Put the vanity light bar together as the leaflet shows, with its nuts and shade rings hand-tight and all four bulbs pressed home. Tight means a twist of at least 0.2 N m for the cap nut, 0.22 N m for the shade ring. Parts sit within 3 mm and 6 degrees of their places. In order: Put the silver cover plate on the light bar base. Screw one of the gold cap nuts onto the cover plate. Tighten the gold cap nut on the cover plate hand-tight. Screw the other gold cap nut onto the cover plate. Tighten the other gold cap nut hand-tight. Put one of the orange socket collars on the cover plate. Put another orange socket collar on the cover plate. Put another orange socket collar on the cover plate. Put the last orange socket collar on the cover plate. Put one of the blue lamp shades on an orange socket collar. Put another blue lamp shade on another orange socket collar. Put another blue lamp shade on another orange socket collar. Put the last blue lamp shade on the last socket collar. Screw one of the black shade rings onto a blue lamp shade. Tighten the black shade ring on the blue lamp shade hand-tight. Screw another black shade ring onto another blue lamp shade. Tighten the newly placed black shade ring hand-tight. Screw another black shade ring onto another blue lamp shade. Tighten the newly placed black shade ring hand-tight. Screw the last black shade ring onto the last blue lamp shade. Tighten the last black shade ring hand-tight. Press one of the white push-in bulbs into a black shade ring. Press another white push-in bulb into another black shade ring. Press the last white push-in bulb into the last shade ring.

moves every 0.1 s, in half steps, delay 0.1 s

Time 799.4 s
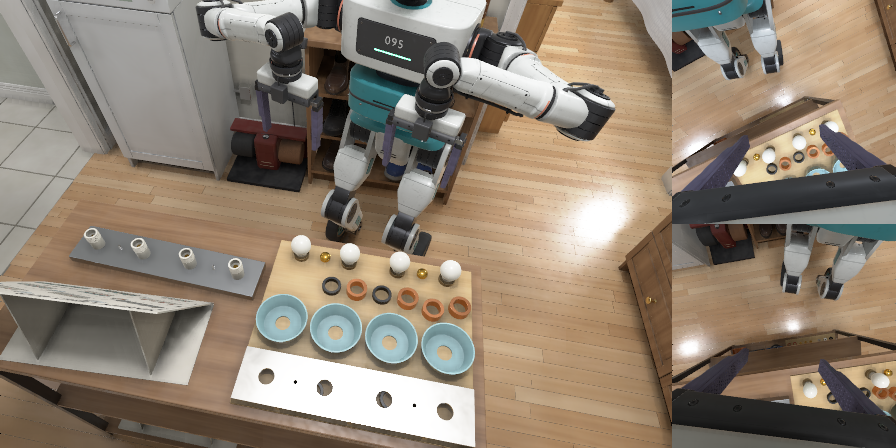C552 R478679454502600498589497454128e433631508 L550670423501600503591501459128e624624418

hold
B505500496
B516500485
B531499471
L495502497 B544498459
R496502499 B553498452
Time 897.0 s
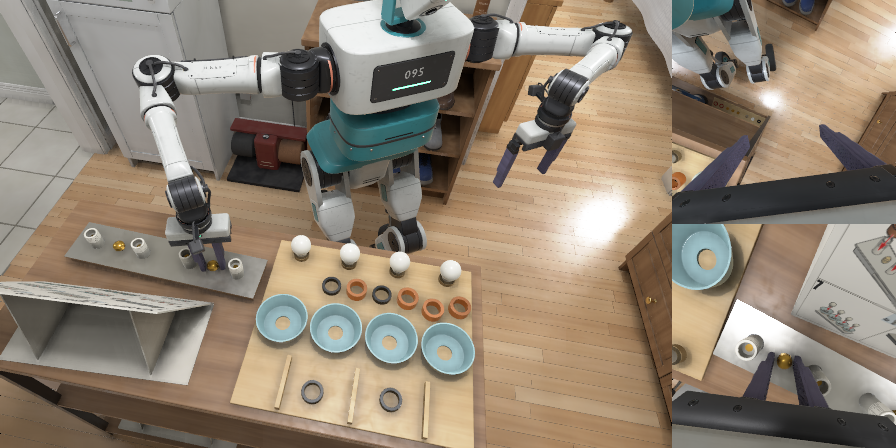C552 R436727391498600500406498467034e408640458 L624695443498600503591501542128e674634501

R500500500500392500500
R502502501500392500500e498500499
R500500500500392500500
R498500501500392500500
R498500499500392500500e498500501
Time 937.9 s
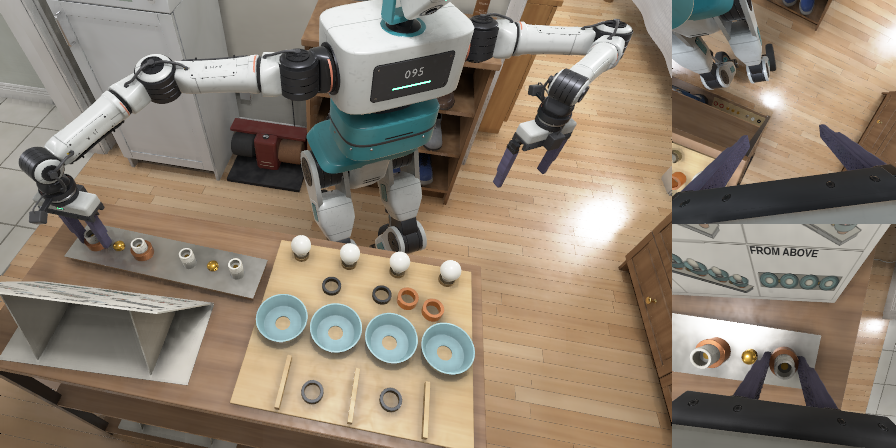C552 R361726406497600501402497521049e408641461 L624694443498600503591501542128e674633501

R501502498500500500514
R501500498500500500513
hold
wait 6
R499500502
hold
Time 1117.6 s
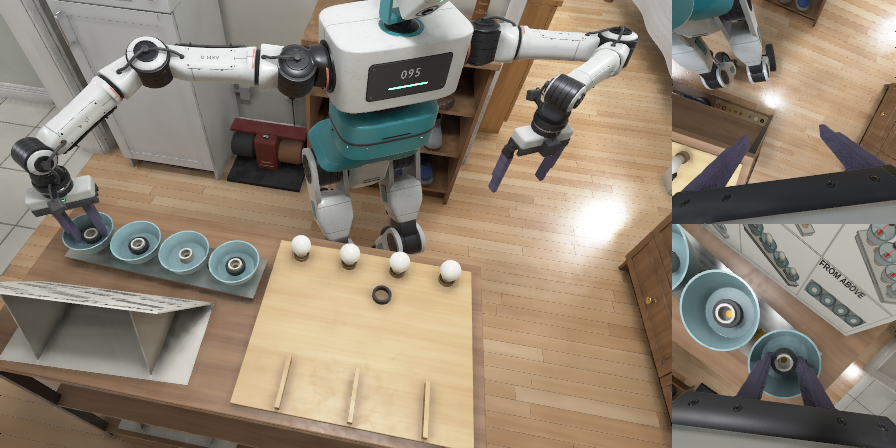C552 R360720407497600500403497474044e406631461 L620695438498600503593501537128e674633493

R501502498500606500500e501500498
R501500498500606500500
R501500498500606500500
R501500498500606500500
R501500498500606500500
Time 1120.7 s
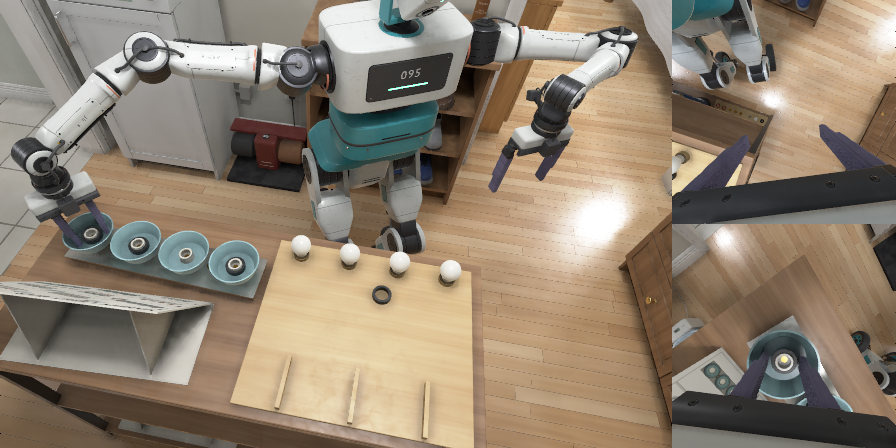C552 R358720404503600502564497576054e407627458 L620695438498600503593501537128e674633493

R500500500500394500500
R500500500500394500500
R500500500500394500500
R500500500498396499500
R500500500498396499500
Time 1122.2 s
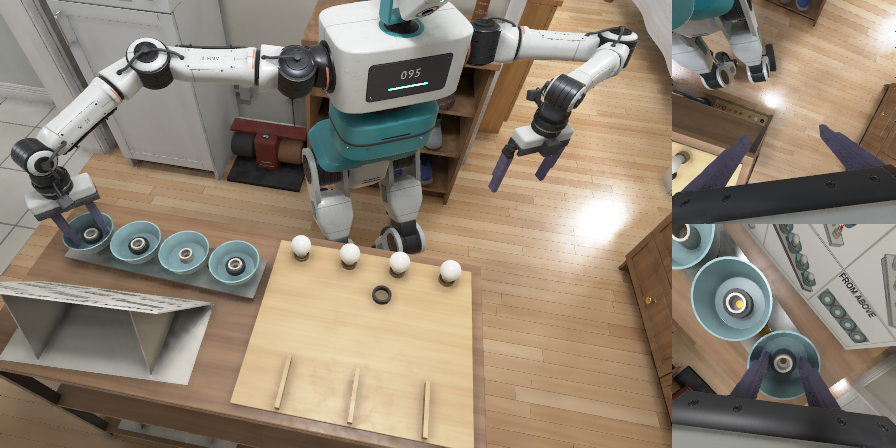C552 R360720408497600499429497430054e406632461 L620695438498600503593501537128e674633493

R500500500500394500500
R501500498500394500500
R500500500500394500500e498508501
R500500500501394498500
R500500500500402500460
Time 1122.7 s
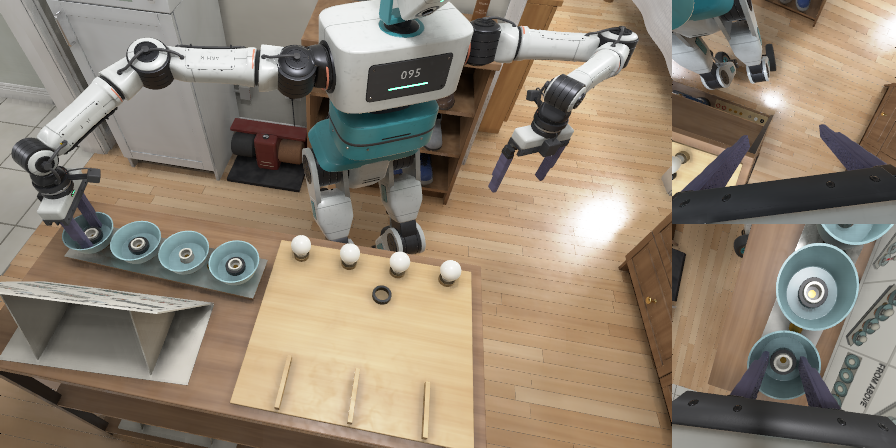C552 R358720408500600497523497403054e406633461 L620695438498600503593501537128e674633493

R500502500500434500460
R500500500500470500460
R501500498500490500500
R501500498500496500490
R501500498500500500490
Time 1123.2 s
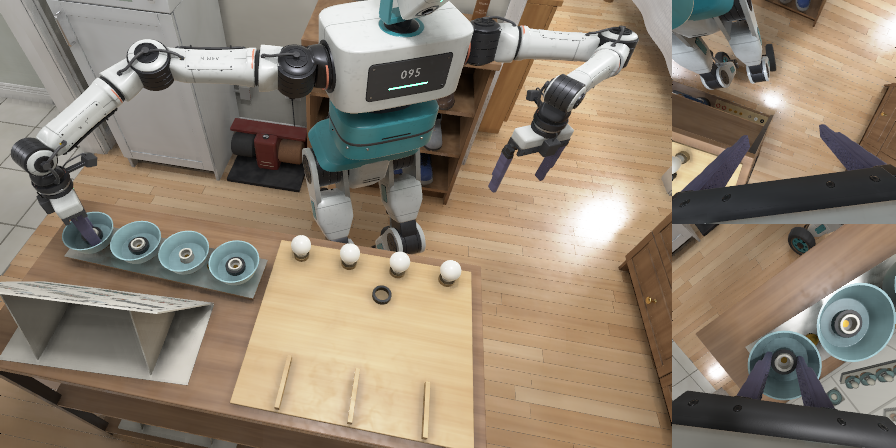C552 R357720407501600497561497421044e406633461 L620695438498600503593501537128e674633493

R501500498500500500490
hold
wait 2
R501500498500546500500e500502500
R501500498500592500500
R501500496500608500500
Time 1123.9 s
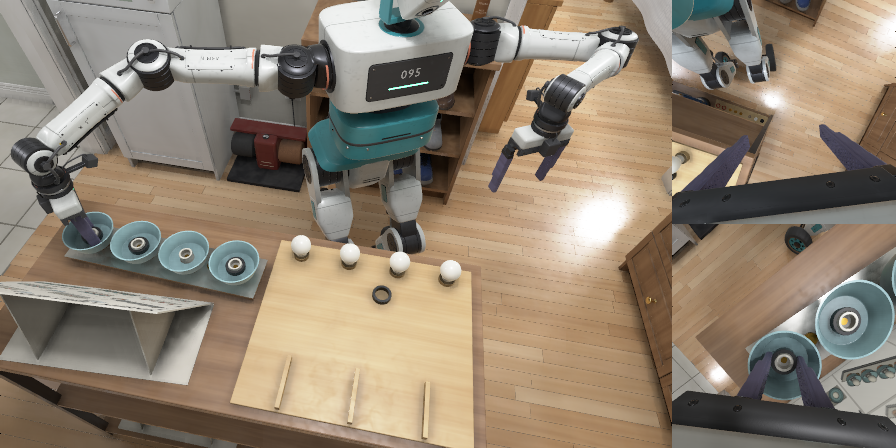C552 R357720408501600497541497409044e406633461 L620695438498600503593501537128e674633493

R503500497500608500500
R501500496500608500500e502498501
R501500496500610500500
R501500496500610500500
R503500497500608500500
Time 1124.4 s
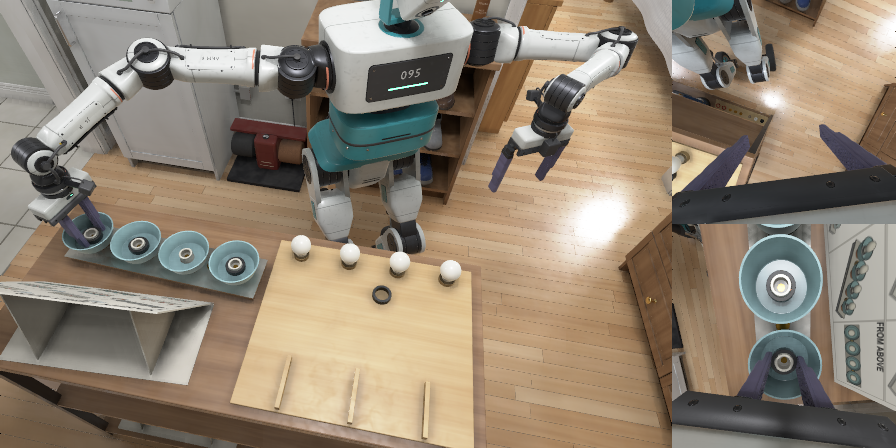C552 R359720408498600498452497413044e406632461 L620695438498600503593501537128e674633493

R501500496500608500500e500502500
R501500496500608500500
R501500496500610500500
R501500496500610500500
R501500496500608500500
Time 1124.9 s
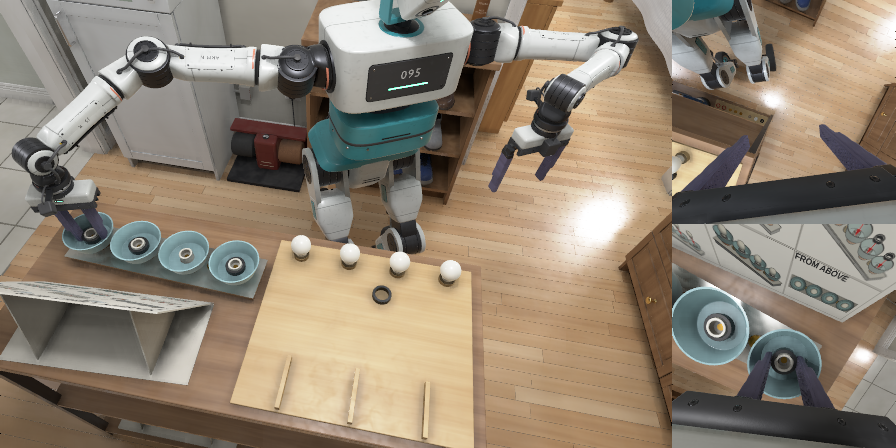C552 R361720407497600501400497507044e407630461 L620695438498600503593501537128e674633493

R501500496500608500500
R501500496500610500500e501500498
R501500496500610500500
R501500496500608500500
R501500496500608500500
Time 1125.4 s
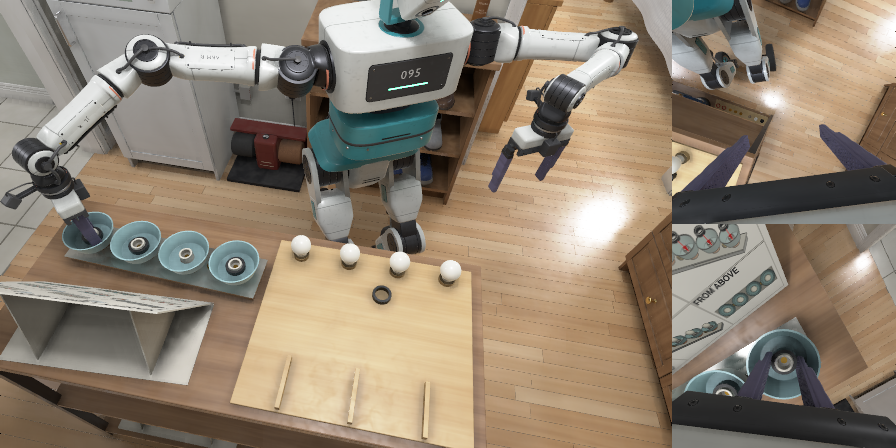C552 R360720405499600503446497584044e407629460 L620695438498600503593501537128e674633493

R501500496500610500500
R501500496500606500500
R501500496500584500500e501500498
R501498498500562500500
R501498498500544500500
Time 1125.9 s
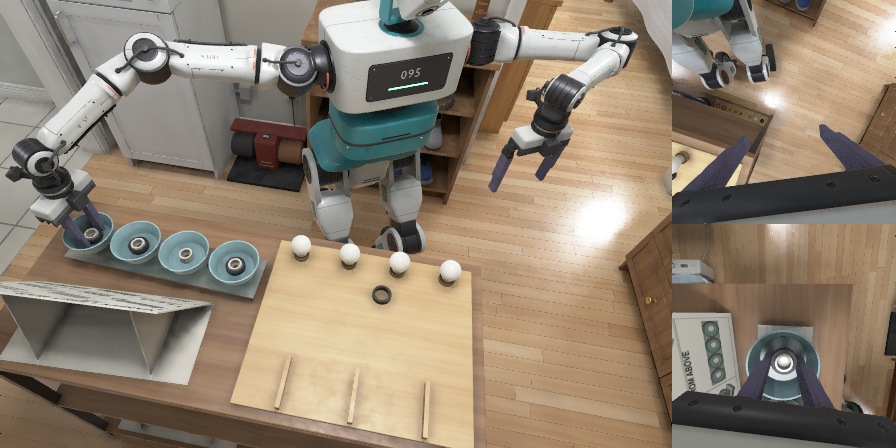C552 R358720404502600502542497591044e407628459 L620694438498600503593501537128e674633493

R501498498500532500500
R501498498500520500500
hold
hold
hold
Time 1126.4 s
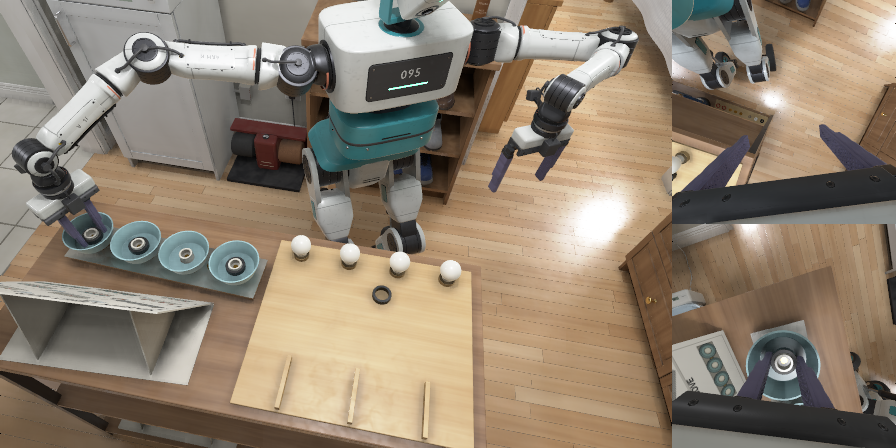C552 R358720404502600502558497581044e407627459 L620695438498600503593501537128e674633493

hold
R501498498500508500515
R501498498500514500510
hold
R500498500500506500500
hold
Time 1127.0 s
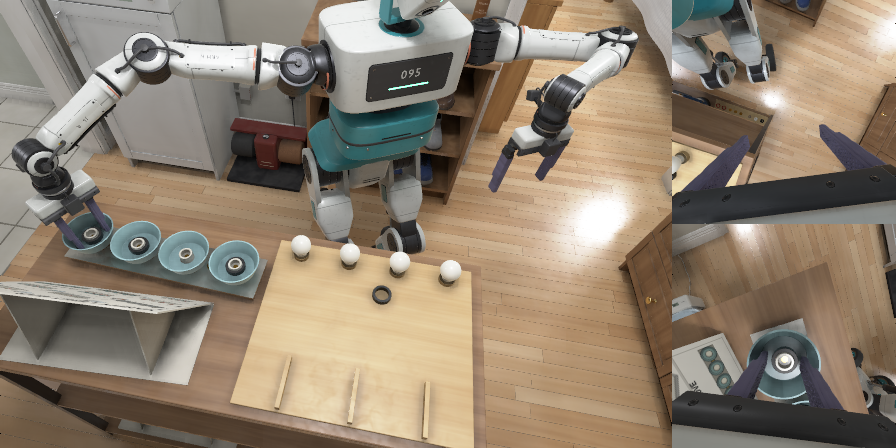C552 R358720404502600502563497578059e407627459 L620695438498600503593501537128e674633493

hold
hold
R500500500
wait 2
R502476499
R509452498500498500500
R530446497500492500500
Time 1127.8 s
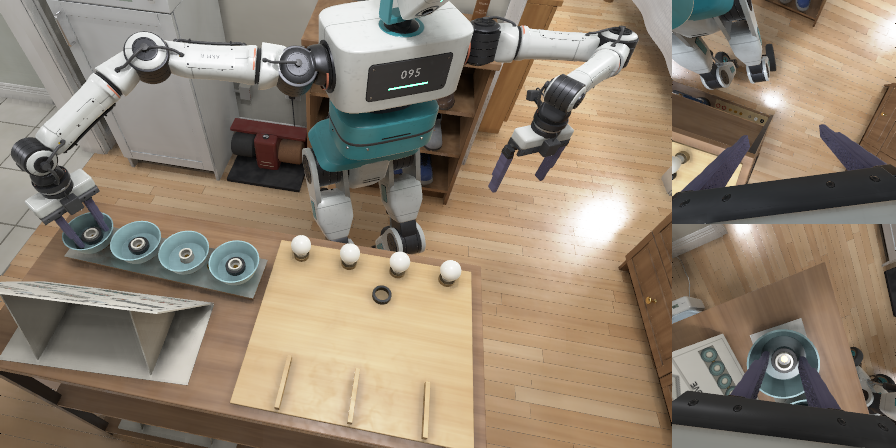C552 R358717403502600502563497577054e407625460 L620695438498600503593501537128e674633493

R553456493500484500500
R575474489500478500500e505474538
R593490485501474498500
R600498481501472498500
R600502481501472498500
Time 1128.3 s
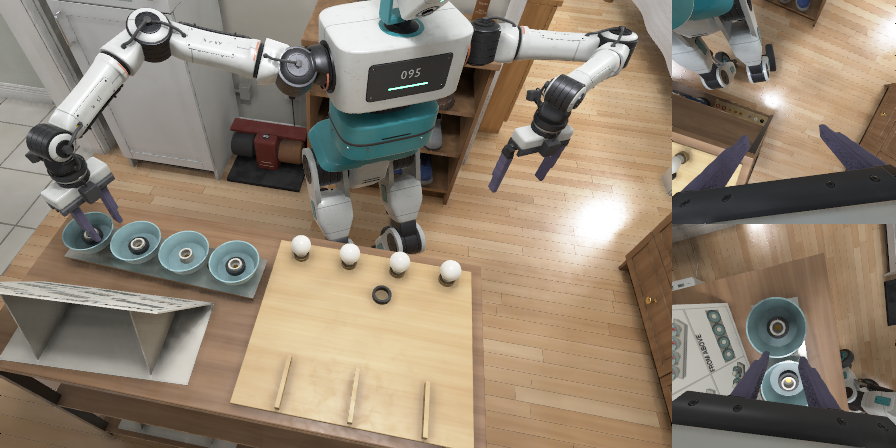C552 R378708400501600502547498588054e409617469 L620695438498600503593501537128e674633493

R602502481501474498500
R604500482501474498505
R604502482501472498500e499504498
R602502483499472498500
R602502481499472498500
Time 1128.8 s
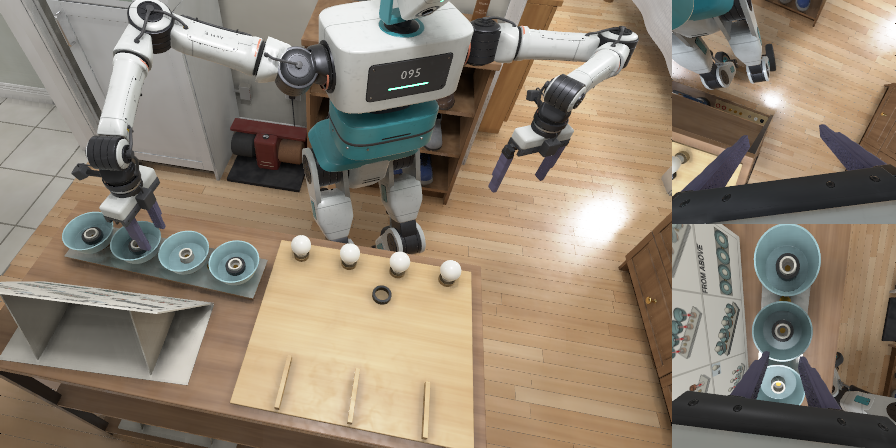C552 R407709395501600502522497597054e409616469 L620695438498600503593501537128e674633493

R604500482501472498503
R602500483501472498500
R599500484501472498504
R599502484500472500500
R602502483500472500500
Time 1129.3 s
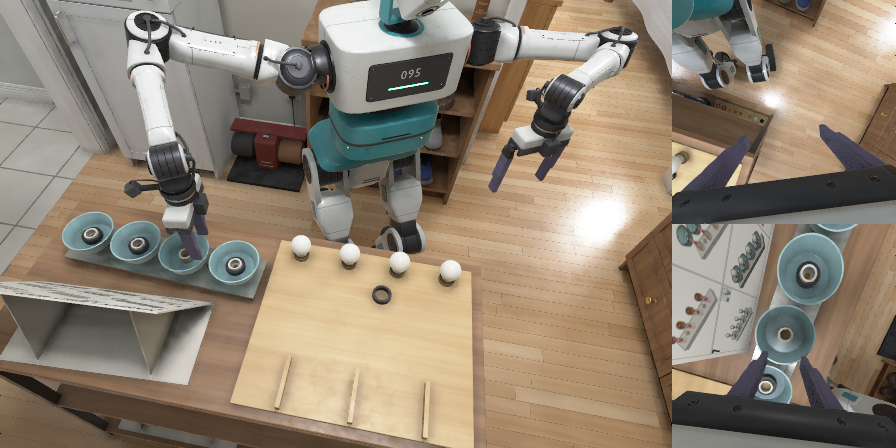C552 R436709390500600503495497600056e408621459 L620695438498600503593501537128e674633493

R602502481501472498500
R602502481501472498500
R602504481501472498500
R602504483500474500500
R603500485500472500505
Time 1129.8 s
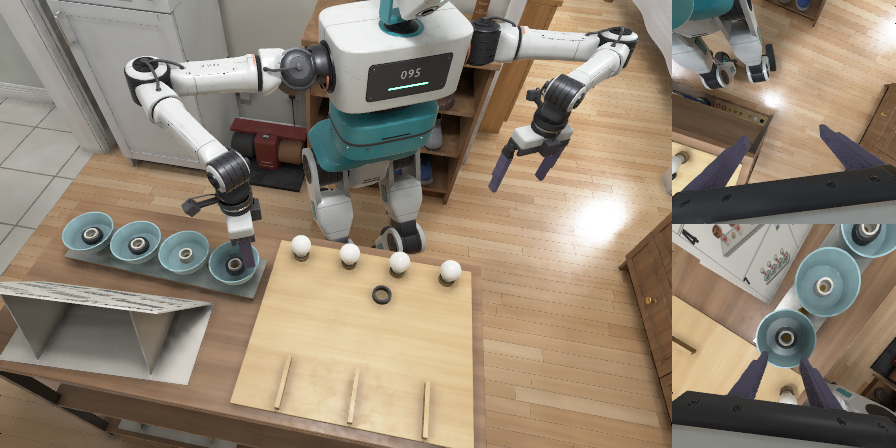C552 R464710386500600503469497595058e412640438 L620695438498600503593501537128e674633493

R605496486500472500500e552576412
R605498484500472500500e564566413
R606498482501472498500
R604500482501472498497e580542424
R602502481498472499500e576510429
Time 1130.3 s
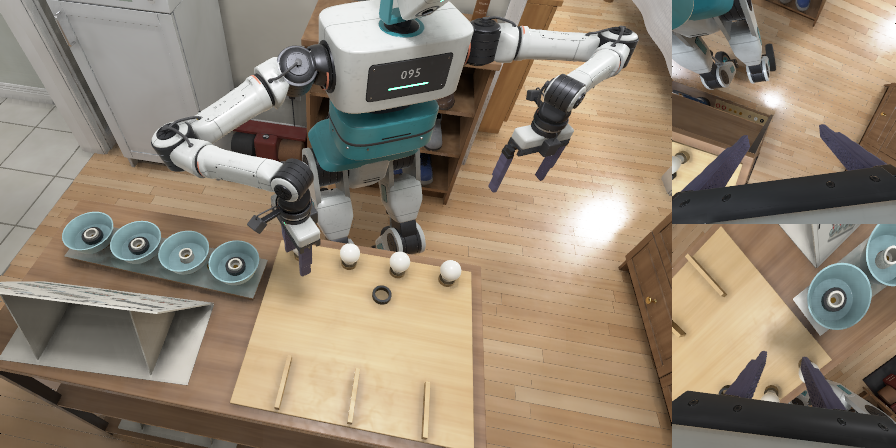C552 R494709382499600503444497583063e431658415 L620695438498600503593501537128e674633493

R602504481498474499500e577494435
R602506481501474498500e579490442
R602508481501472498500e581490449
R602506481498472499500e584492456
R593506485498474499500e577486464
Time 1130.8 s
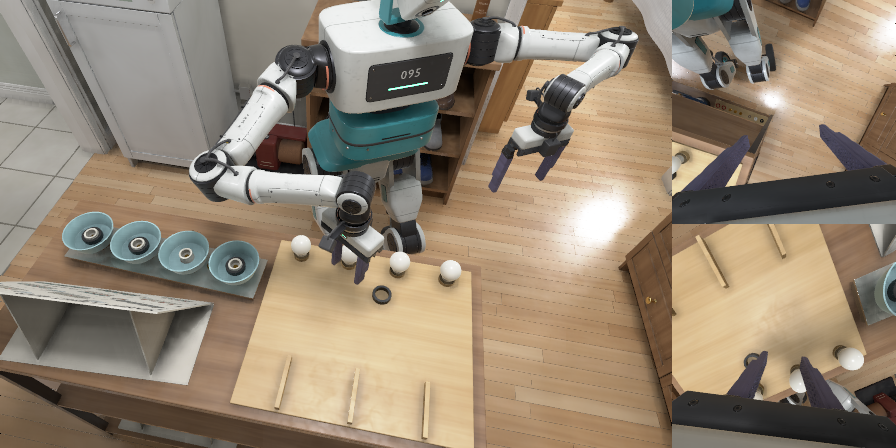C552 R520710377498600503426496567060e449656401 L620695438498600503593501537128e674633493

R580508488499478498500e564490475
R554510491499486498500
R530512495499492498500
R511510499
R502504501
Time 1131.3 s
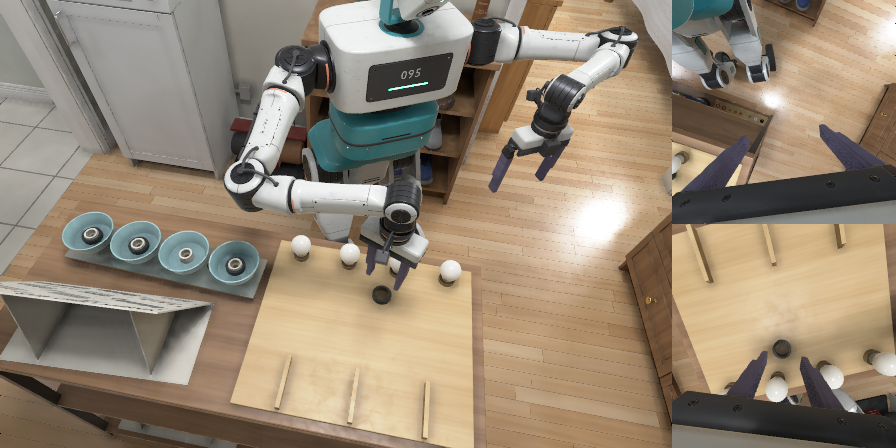C552 R539713374498600502415497553060e465655395 L620695438498600503593501537128e674633493

hold
hold
hold
R501520498
R503542497
R502560499
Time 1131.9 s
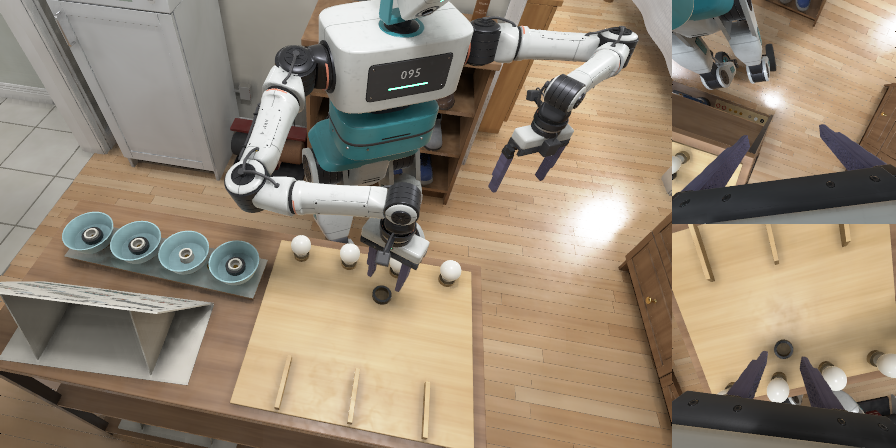C552 R539716374498600502415498553060e465657395 L620695438498600503593501537128e674633493

R502566501
R500558500
R502542501
R501526502
R500514500500500500460
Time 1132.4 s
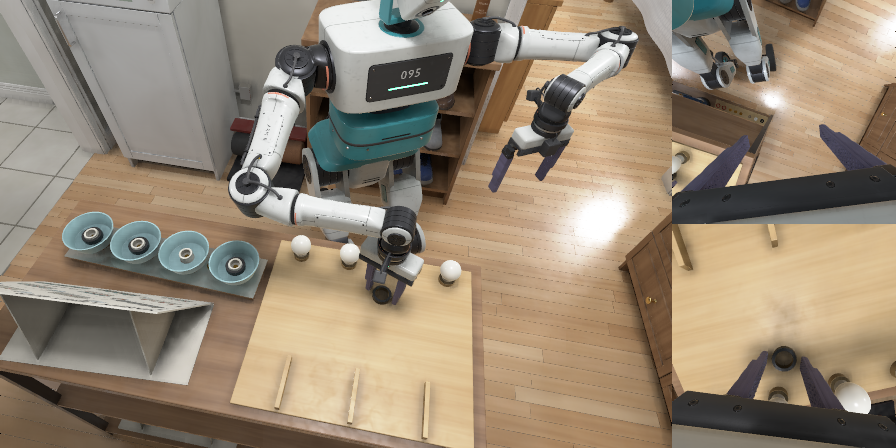C552 R540731374498600502415497553060e465663397 L620695438498600503593501537128e674633493

R498508499500500500460
R500504500500500500460
R500500500500500500460
R500500500500500500490
R500500500500500500490
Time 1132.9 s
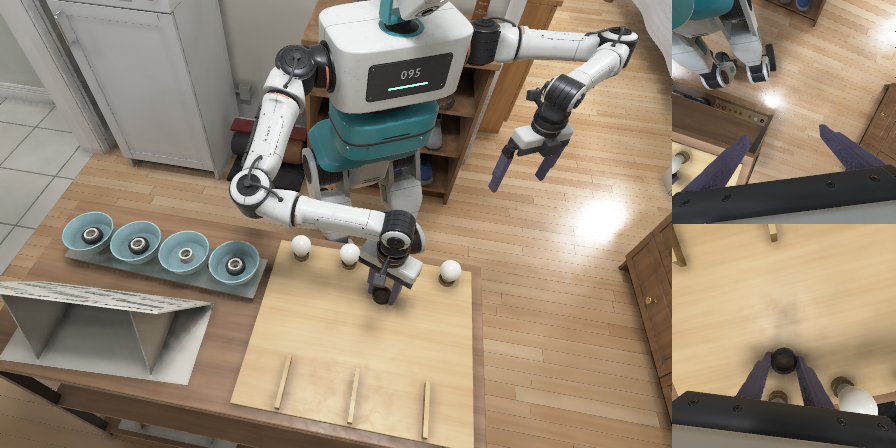C552 R539732374498600502415497553044e465663397 L620695438498600503593501537128e674633493

R500500500500500500490
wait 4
R492482500
R479464503500498500500
R449456505500492500500
R421458510500488500500
R408460513502486501500
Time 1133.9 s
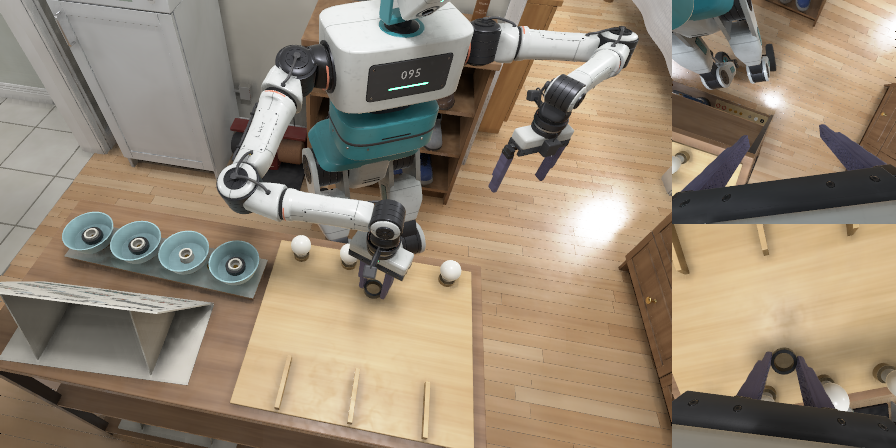C552 R529724376499600501413498549044e455659399 L620695438498600503593501537128e674633493

R403466514502486501500
R401470516502486501500
R398472519501484502500
R397474517501484502500
R397478515502486501500
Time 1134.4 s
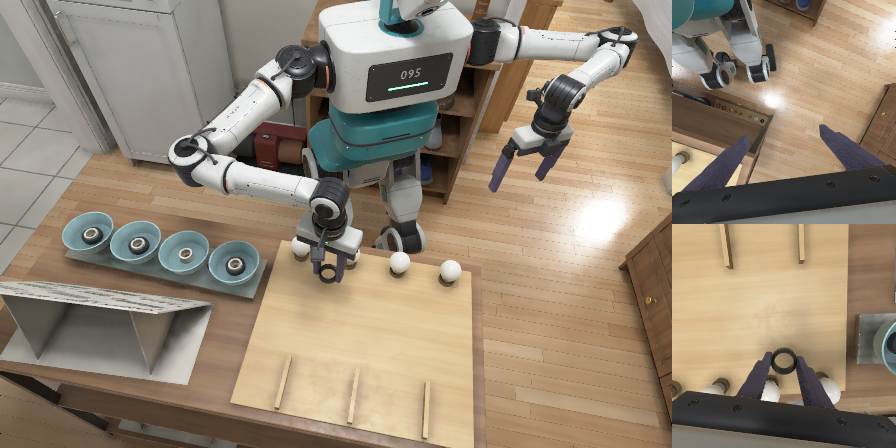C552 R501715380498600501406498535044e431651413 L620695438498600503593501537128e674633493

R397480515502486501500
R397480515500484500500
R399480513500484500500
R399480515501486502500
R401482516501486502500
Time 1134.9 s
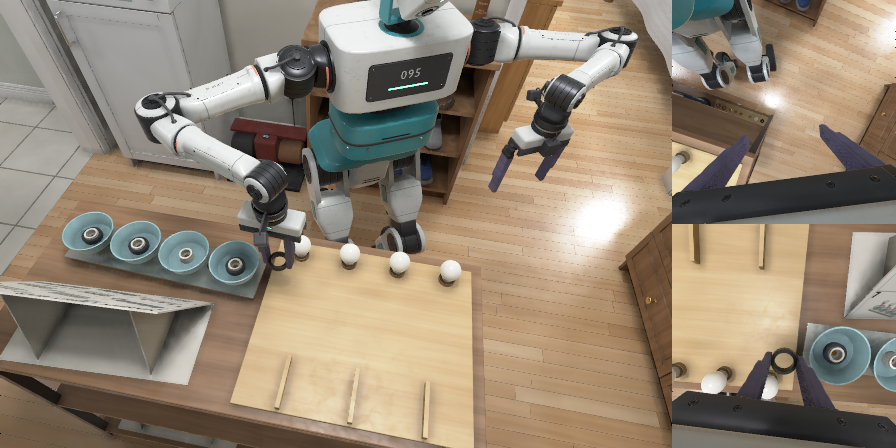C552 R472709385498600501402498521044e414641435 L620695438498600503593501537128e674633493

R400482518500484500500
R400484519500484500500
R400486519499486502500e480474575
R398490517501486502500
R397494515502484501500
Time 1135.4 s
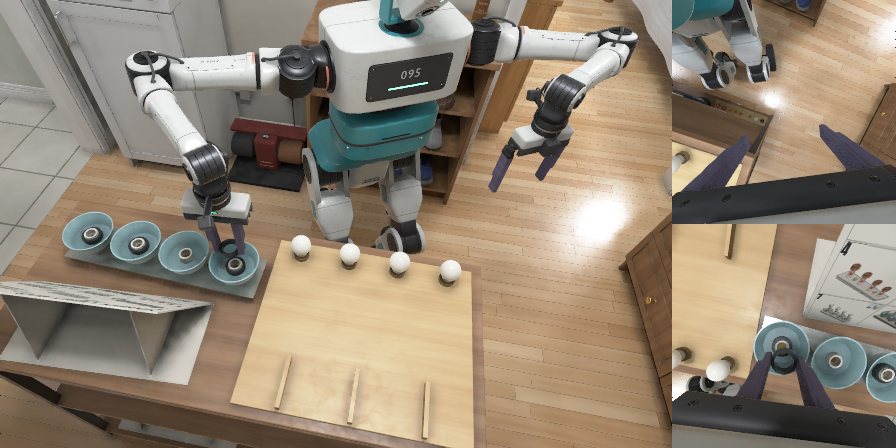C552 R447705390498600500400498509044e407634453 L620695438498600503593501537128e674633493

R397504515500484500500
R401514514499486502500
R425528511499490502500
R453538506499492502500
R477534502
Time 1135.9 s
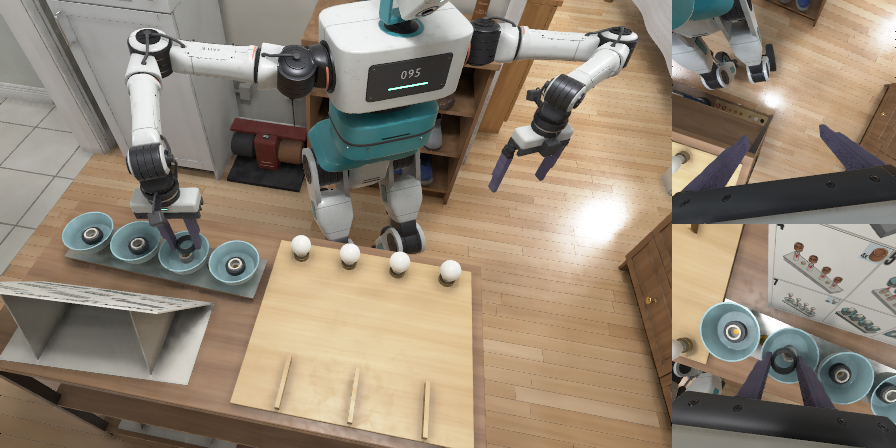C552 R422711394498600501400498495044e406629466 L620695438498600503593501537128e674633493

R494524498
R501512498
hold
hold
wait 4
R502502499
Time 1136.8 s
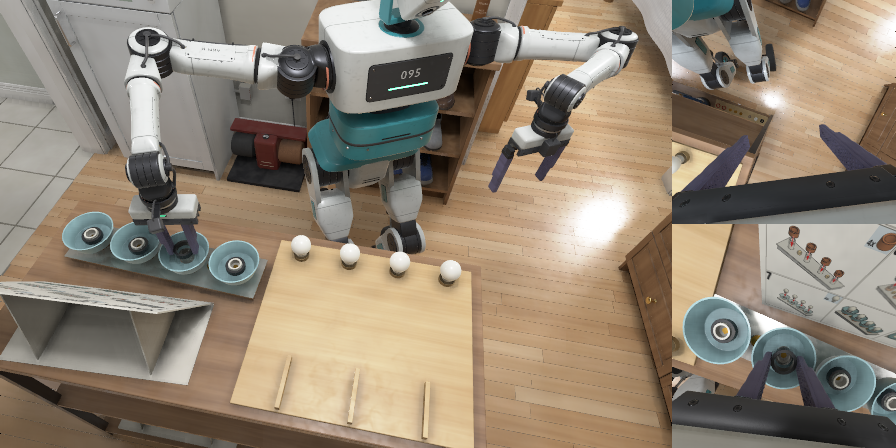C552 R421714394497600501400497495044e406629466 L620695438498600503593501537128e674633493

R502504499
R502506499
R501508498
R501510498
R500510500
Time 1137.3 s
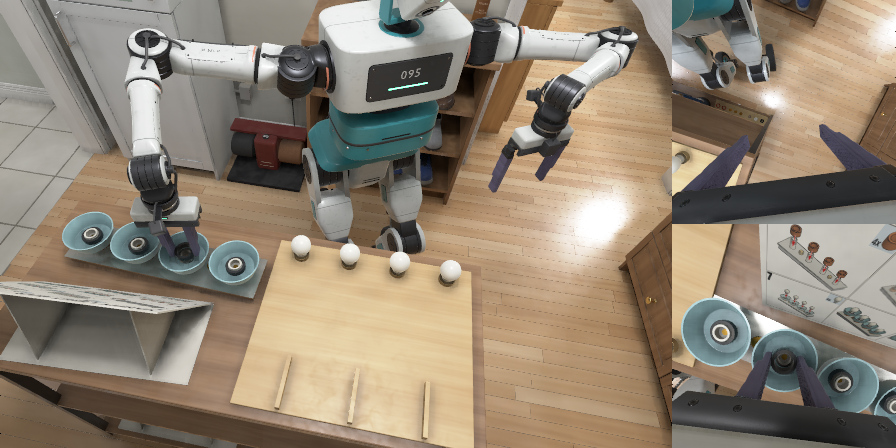C552 R421716393497600501400497495044e406629465 L620695438498600503593501537128e674633493

R500510500
R500514500
R500500500
hold
hold
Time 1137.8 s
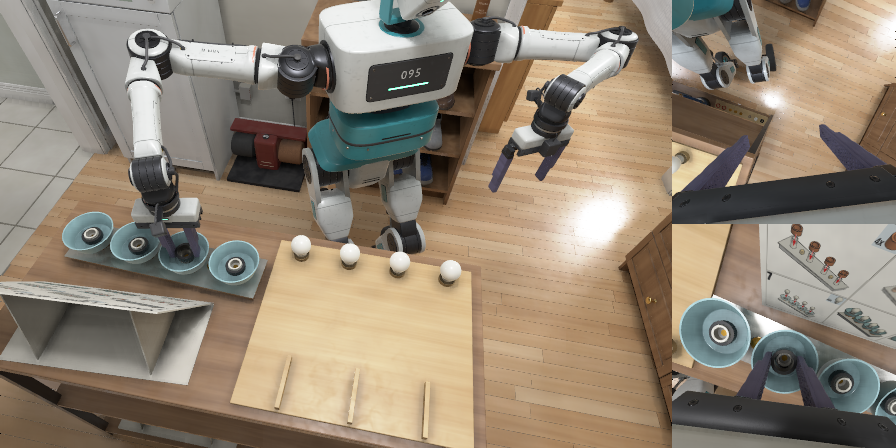C552 R421716393497600501400497495044e406629464 L620695438498600503593501537128e674633493

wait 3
R498502501
R498504501
hold
R497506503
hold
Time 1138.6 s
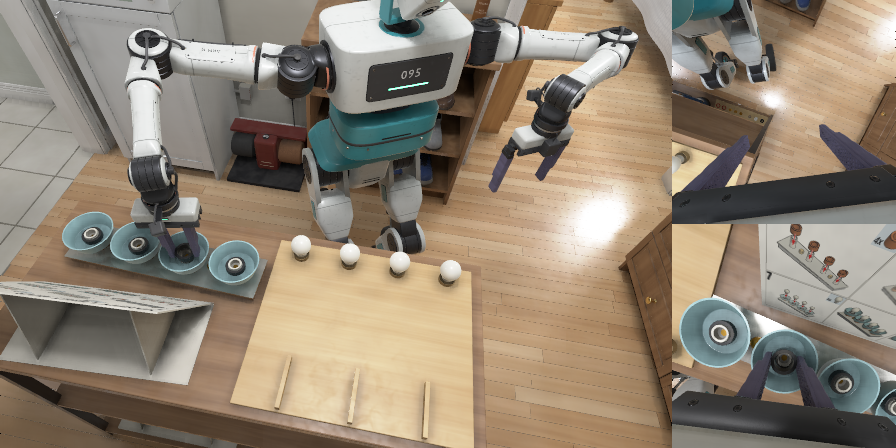C552 R421716393497600500400497495044e406629465 L620695438498600503593501537128e674633493

R497504503
hold
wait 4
R500502500
R500504500
R499506502
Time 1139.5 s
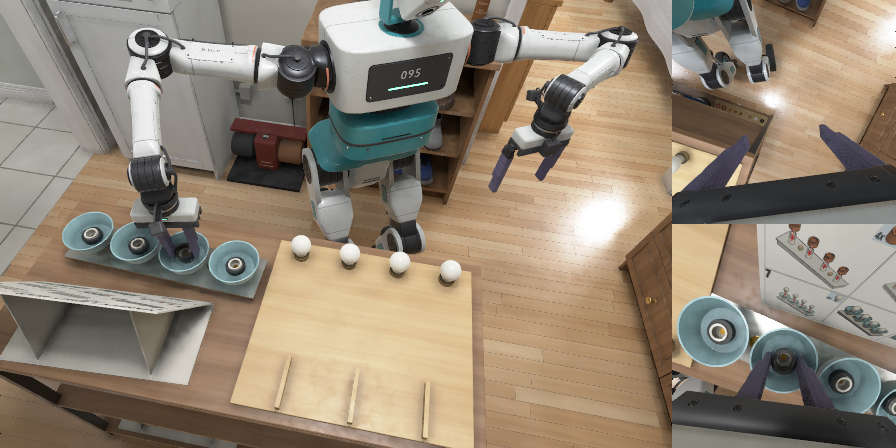C552 R421717394497600500400497495044e406629465 L620695438498600503593501537128e674633493

R499506502
R499506502
R499508502
R500508500
R500508500
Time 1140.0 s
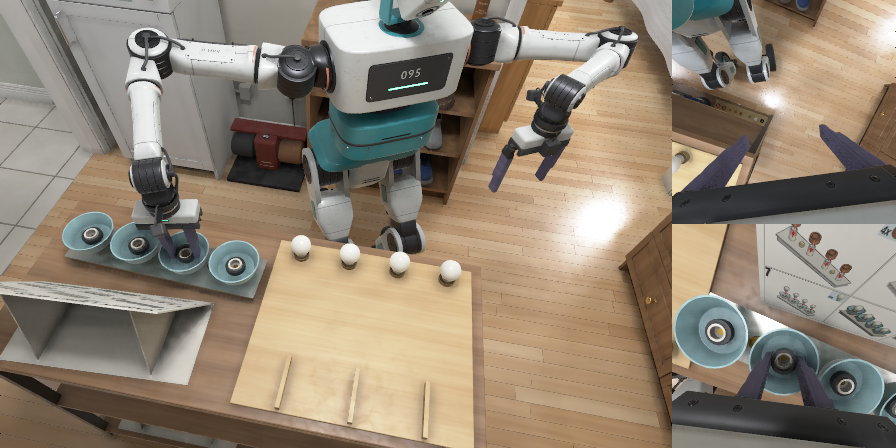C552 R421719394497600500400497495044e406629464 L620695438498600503593501537128e674633493

hold
hold
hold
R499504502500542500500
R500504500500584500500
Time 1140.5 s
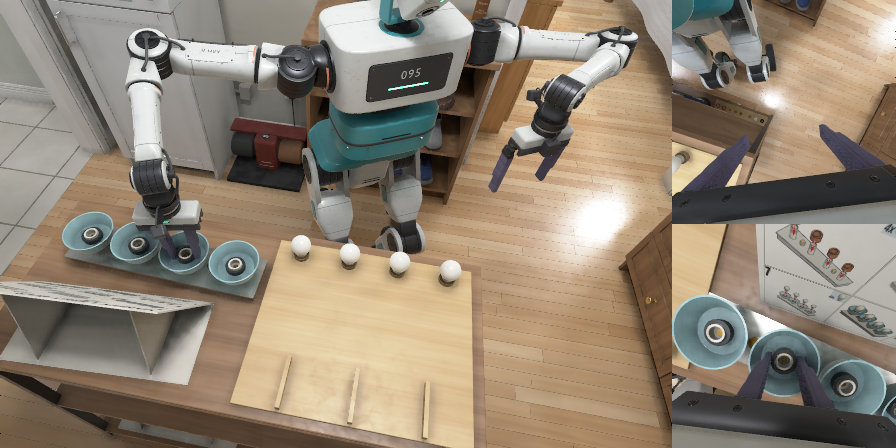C552 R421719393497600501400497508044e406628464 L620695438498600503593501537128e674633493

R499504502500598500500
R498504501500598500500e500502500
R498504501502598501500
R499504502500600500500
R499504502500600500500
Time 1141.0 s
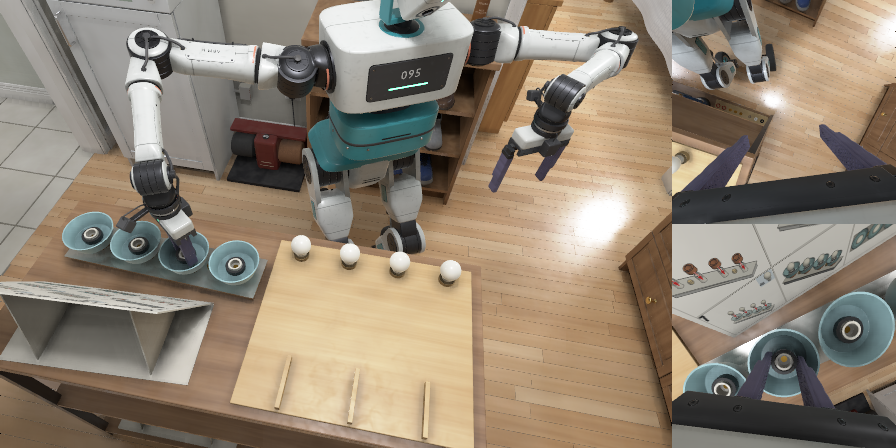C552 R421719391499600502447498585044e407628464 L620695438498600503593501537128e674633493

R499504502502598499500e499500502
R498504501501598498500
R498504501500600500500
R498504501502600501500e499504498
R498504501502600501500
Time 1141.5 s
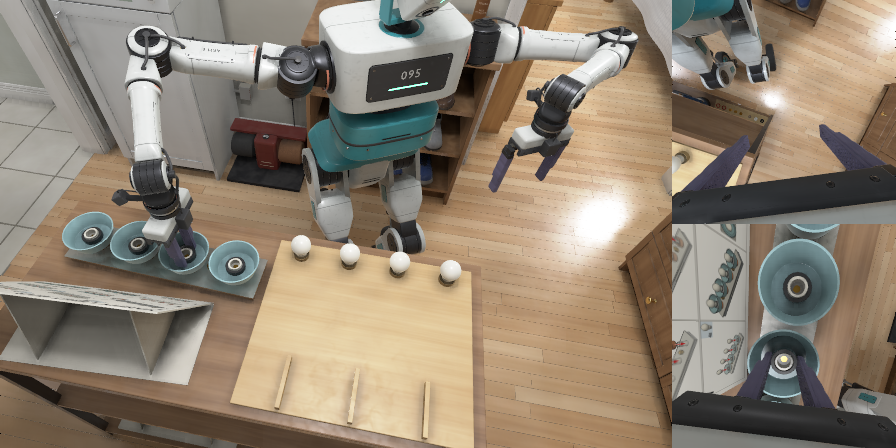C552 R419719390502600502537498593044e407628464 L620695438498600503593501537128e674633493

R498504501502600501500
R498504501502592501515
R497504503502562501510
R499504504500530500500
R499504504500512500500
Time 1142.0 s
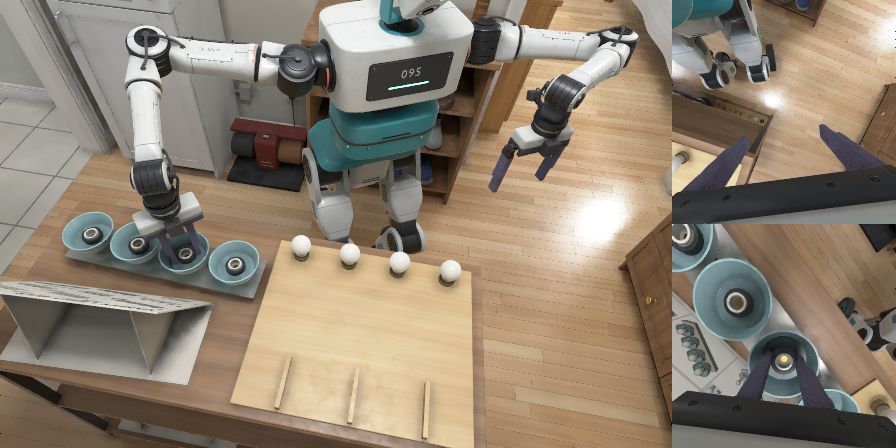C552 R417719391503600500587498550054e407627464 L620695438498600503593501537128e674633493

hold
hold
hold
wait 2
R501500498500456500500
R500500500500410500500e500508500
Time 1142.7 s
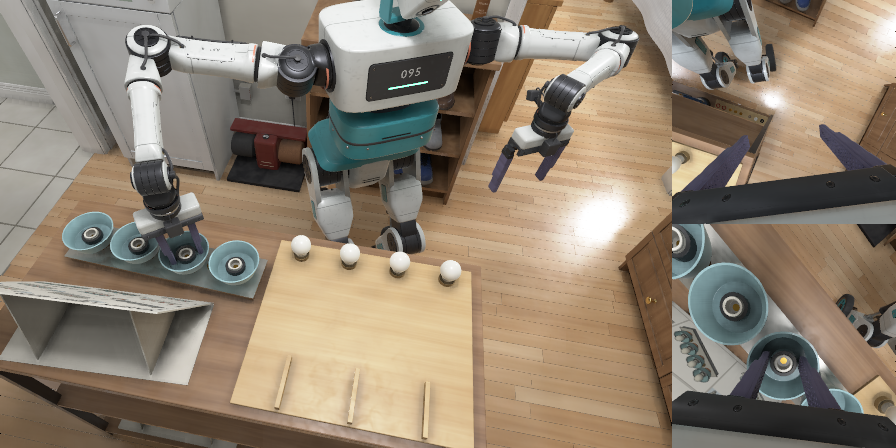C552 R417720391503600500585498552054e407627464 L620695438498600503593501537128e674633493

R498500499500394500500
R498498499500394500500
R500498500500394500500
R500502500500394500500e498508499
R500502500500394500500
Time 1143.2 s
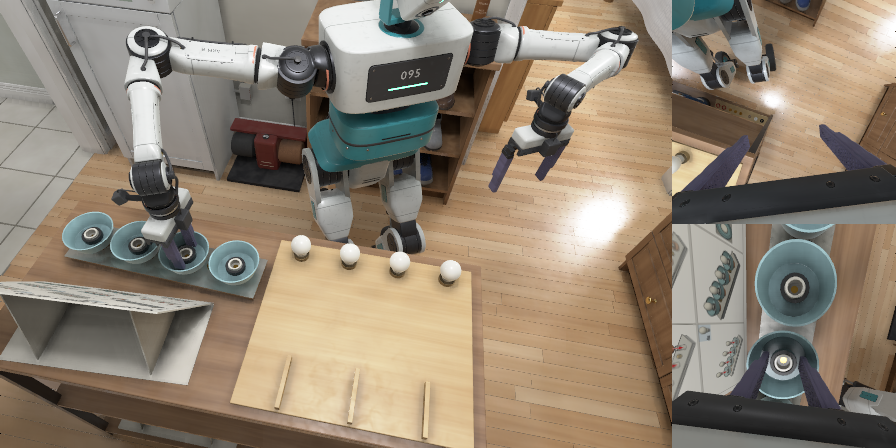C552 R419720391501600503501497600054e407628464 L620694438498600503593501537128e674633493

R500500500500394500500
R500500500500396500500
R500500500498396499500
R500500500498394499500e499506502
R500498500500394500500
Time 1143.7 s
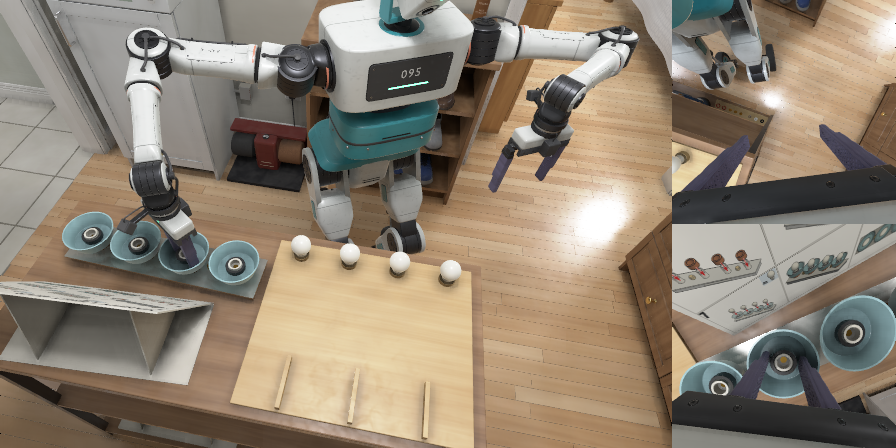C552 R421720392499600502416498554054e406628464 L620695438498600503593501537128e674633493

R500498500500394500500
R499500502500394500500
R500500500500394500500e499504502
R500500500500394500500
R501500498498394499500
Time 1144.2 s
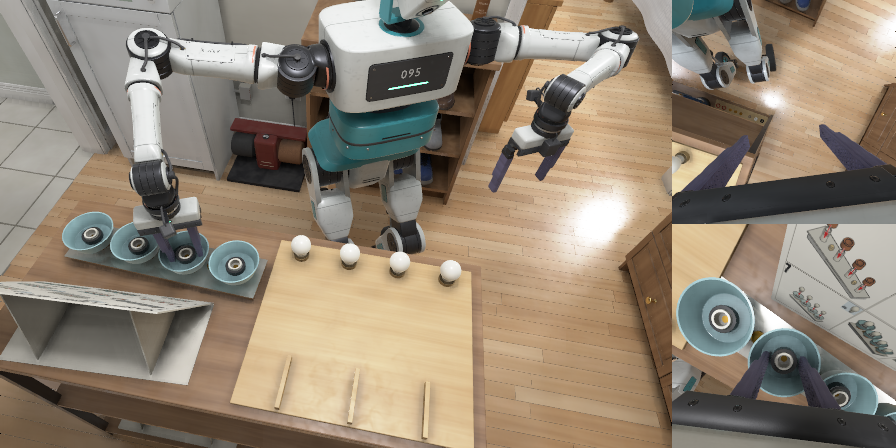C552 R421719394497600500406498465054e406629464 L620695438498600503593501537128e674633493

R500498500498396499500
R500498500500396500500e499504504
R500500500500394500500
R501502498500394500500
R500500500500394500500
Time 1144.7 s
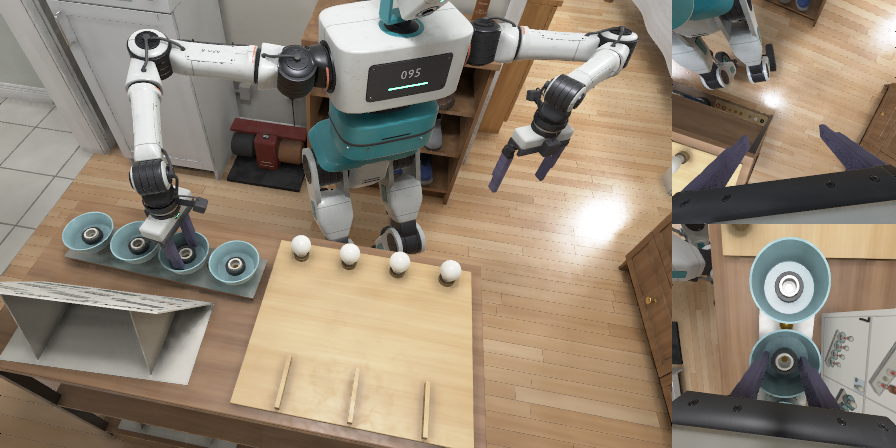C552 R419719395499600497490497401054e406629465 L620695438498600503593501537128e674633493

R500500500500394500500e499504502
R500500500499394502500
R500500500499394502500
R500498500500394500500e500502500
R500500500500394500500
